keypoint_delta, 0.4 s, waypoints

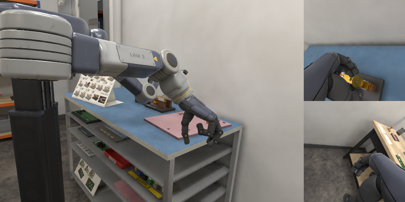R 143 253 553, 1 100 0, 100 -1 -3, 49, tips 15 14 125, 24 79 126, 6 78 125, -10 40 66, -21 40 60. L 138 315 1419, 0 100 2, -8 2 -100, 34, tips 15 -23 124, 24 -72 125, 7 -72 125, -10 -40 66, -21 -39 59. Base. Camera 428, 1 25 97, 100 -4 0

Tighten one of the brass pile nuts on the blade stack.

R500500500496500500505500500t500500500m500499500r500500500l499500499 L500501499499500510502500491t500496500i500505500m500506500r500500500l500500500 B500500500
